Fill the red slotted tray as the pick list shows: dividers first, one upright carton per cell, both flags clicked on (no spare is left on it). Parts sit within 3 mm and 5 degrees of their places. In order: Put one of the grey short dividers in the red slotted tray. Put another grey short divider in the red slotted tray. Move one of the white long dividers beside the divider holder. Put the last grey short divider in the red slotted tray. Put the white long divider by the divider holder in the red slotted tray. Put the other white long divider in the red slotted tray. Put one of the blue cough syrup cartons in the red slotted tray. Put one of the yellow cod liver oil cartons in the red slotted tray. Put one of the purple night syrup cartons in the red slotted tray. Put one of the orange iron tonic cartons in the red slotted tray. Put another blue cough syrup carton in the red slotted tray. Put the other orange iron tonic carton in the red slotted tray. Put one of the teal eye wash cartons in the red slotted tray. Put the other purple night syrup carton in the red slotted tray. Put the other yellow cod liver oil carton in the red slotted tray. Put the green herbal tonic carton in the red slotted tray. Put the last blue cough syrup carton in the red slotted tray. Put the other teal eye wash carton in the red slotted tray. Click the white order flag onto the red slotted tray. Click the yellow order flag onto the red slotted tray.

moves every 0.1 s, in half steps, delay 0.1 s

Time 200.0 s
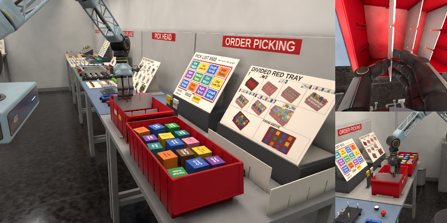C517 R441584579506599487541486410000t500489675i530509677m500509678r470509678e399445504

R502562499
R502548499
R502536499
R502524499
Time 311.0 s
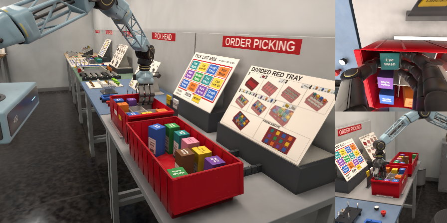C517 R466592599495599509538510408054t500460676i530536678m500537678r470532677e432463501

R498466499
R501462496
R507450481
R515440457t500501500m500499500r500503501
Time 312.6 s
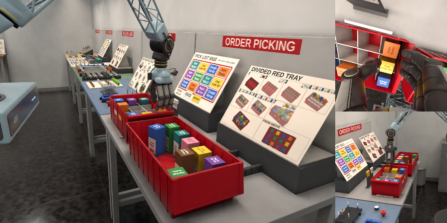C517 R493579532496600509567509426051t500462676i530536678m500536678r470535678e448431455

R538500403500430494500
R539502405500430494500
R541498404500430494500
R541498404501430496500
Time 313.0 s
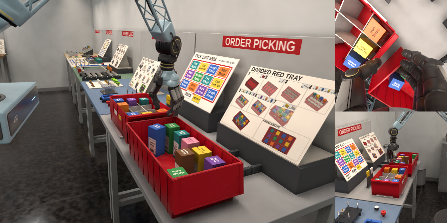C517 R499579515497600508592506461050t500462676i530536678m500535678r470535678e453429444

R540500400501430496500e534502410
R541504398501430496500e533506406
R541502398500430494500e529506407
R540500400498430494500
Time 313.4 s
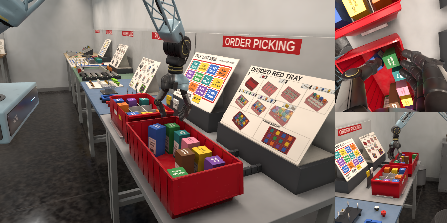C517 R508579495497600507600502509050t500462676i530536678m500535678r470535678e459429426

R540498402499430496500
R540502402499430496500
R542502402501430496500
R540502400501428496500e514520405
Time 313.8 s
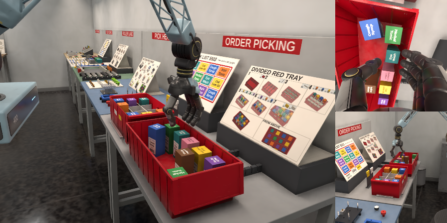C517 R517579473498600506580498561050t500462676i530536678m500535678r470535678e464431404

R538498401499430496500e512522404
R538498401499430496500
R540496400499430496500
R540498400499430496500
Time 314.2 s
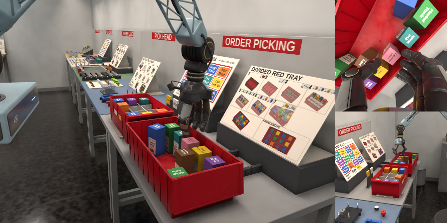C517 R525579453498600505541497591050t500462676i530536678m500535678r470535678e466435384

R540500400499430496500
R538500403499430496500e499532411
R536502403499430498500
R537506407499432498500
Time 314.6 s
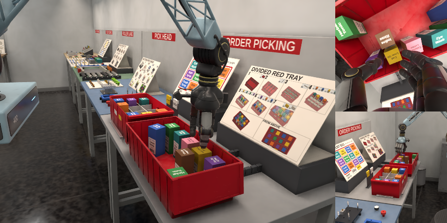C517 R531578435499600504499496600050t500462676i530536678m500535678r470535678e465439371

R530518428499444498500
R519526456499460496500
R509520481499478498500
hold
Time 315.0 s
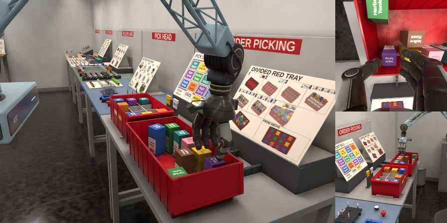C517 R537582422499600503464497593050t500462676i530536678m500535678r470535678e466447358

R500500500
hold
hold
R500512500
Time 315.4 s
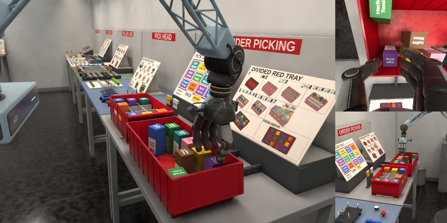C517 R537583422499600503462497593050t500462676i530536678m500535678r470535678e466448357

R500524500
R500534500
R502534499
R499528498e510518499
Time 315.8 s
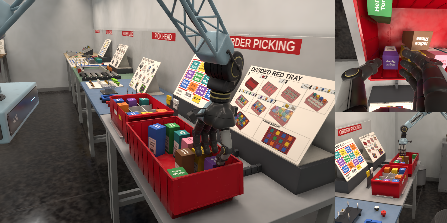C517 R537588422498600503463497593050t500462676i530536678m500535678r470535678e468451358

R498520499e508514498
R498510499e503506497
Re502502499
hold
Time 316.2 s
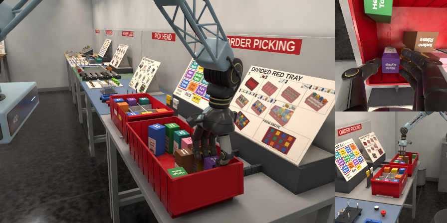C517 R537591422499600503463497593050t500463676i530535678m500535678r470535678e469452358

Rt500502500i500498500m500498500r500499500
Rt500505500i500495500m500495500r500496500
Rt500505500i500495500m500495500
Rt500501500r500496500
Rt500505499i500498499m500497499r500499500
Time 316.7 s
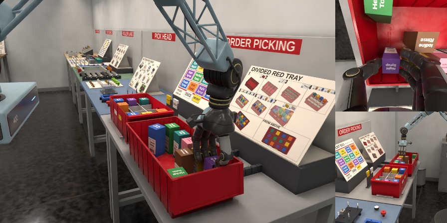C517 R537591422499600503463497593045t500465676i530531678m500533679r470533678e469452358

Rt500514496i500495498m500493498r500495499
R500498500t500521493i500491497m500490497r500491498
R500486500t500518494i500494498
R500470500t500516495i500495499m500488497
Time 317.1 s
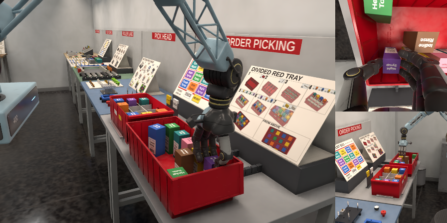C517 R537590422499600503463497593042t500468675i530524676m500534678r470533678e469452358

R500442500t500513497i500499501r500490498
R502420501t500512497i500500501r500491498
R501404502t500511498i500501501m500488498e464456495
R500400500t500510498i500502500m500489498r500492498e461456494
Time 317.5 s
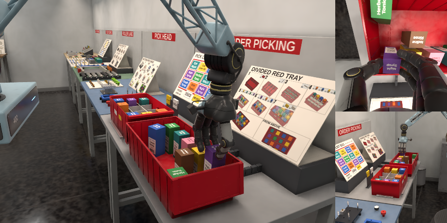C517 R537576422499600503463497593043t500468675i530523677m500533678r470533678e463444357

R500398500t500509498m500490498e462456498
R501402502t500509498i500502500m500491498r500493498e465458501
R501424502t500508498r500494499e474470503
R499452498i500502501m500492498e482482501
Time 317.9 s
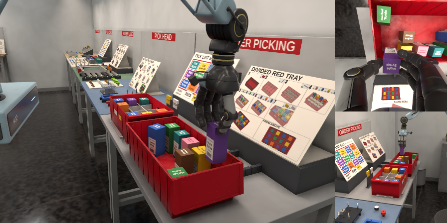C517 R537559422499600503463497593043t500467676i530525676m500533678r470533678e457437357

R499478498e492492500
Re498498501
Rt500507498
hold
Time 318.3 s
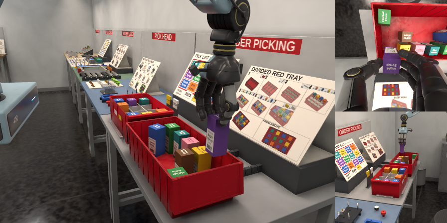C517 R537555422499600503463497593043t500467676i530526677m500533678r470533678e455435357

hold
R492482510498512501500
R484466525498526501500
R464466557498546499500
R445480583498558501500e480450565
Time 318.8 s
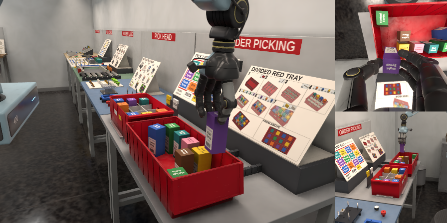C517 R536552424499600502470497595043t500467676i530526677m500533678r470533678e453432360

R436492600498564501500t500509498e483452577
R436496602498566501500e482456581
R433498599498568501500e479458586
R431498599498568501500e478462587
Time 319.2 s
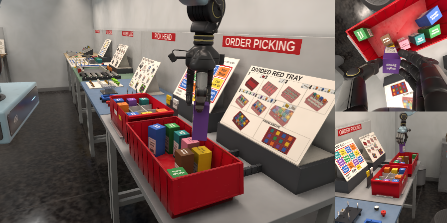C517 R522549444500600501519499598043t500467676i530526677m500533678r470533678e448420379

R431498599500566500500e477466585
R433498599500566500500e477470583
R434496596500568500500e476472581
R435496598500568500500e476478581
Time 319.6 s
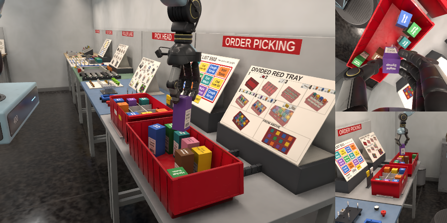C517 R511549462500600500556500583043t500467676i530526677m500533678r470533678e445415392

R435498598500568500500e476482581
R433500599499566498500e478486580
R433500599499566498500e477488578
R431498599499566498500e475492577
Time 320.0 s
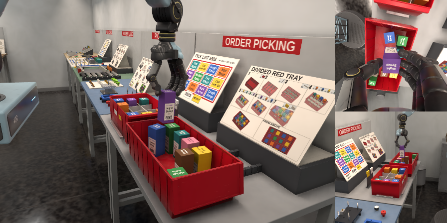C517 R496549484501600499591500542043t500467676i530526677m500533678r470533678e439410413

R433496597499566498500
R433496597499564498500
R433500597499564498500
R435502598499564498500
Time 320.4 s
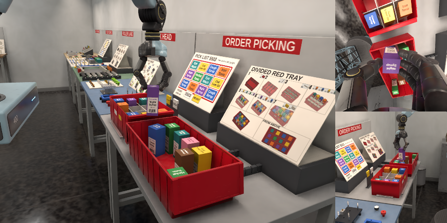C517 R482549504501600498600499498043t500467676i530526677m500533678r470533678e433410428

R436500600501564498500
R434496600501566498500e477508570
R431496599501566498500e477510570
R433498599501566498500e474514573
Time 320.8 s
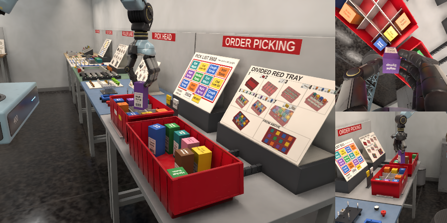C517 R469549524501600497589497454043t500467676i530526677m500533678r470533678e429411443

R435506598501566496500e471518578
R434518594501568496500e474524579
R449546574501558496500
R467576546501546498500
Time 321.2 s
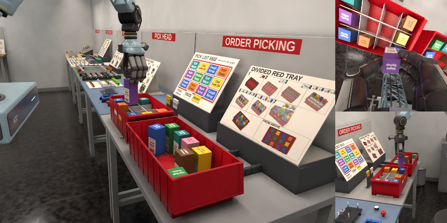C517 R456552543502600496558495419043t500467676i530526677m500533678r470533678e424416459

R486598518502526499500
R495606505502512499500
R502606499
R501604498e529552546
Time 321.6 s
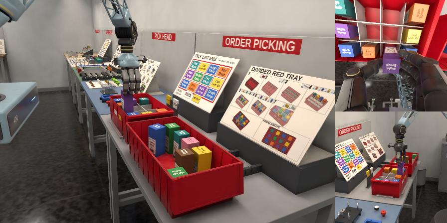C517 R453571547502600496544495410043t500467676i530526677m500533678r470533678e427425470

R501586498e526544536
R501562498
R499530498
hold
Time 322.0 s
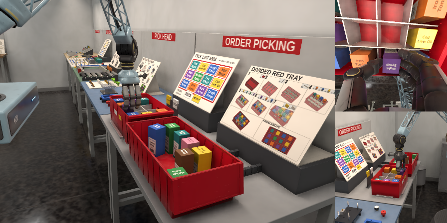C517 R453586547502600496544495410043t500467676i530526677m500533678r470533678e431431475

hold
hold
hold
R502508499499500502500
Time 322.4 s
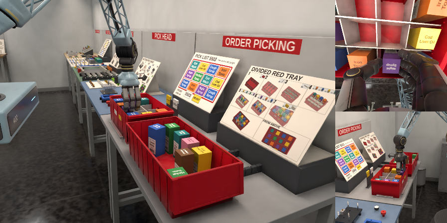C517 R453588547502600496544495410043t500467676i530526677m500533678r470533678e431432476

R504516499497498503500
R504520499499498502500
R499516498t500506499m500494499r500496499
Rt500502500m500498500r500499500
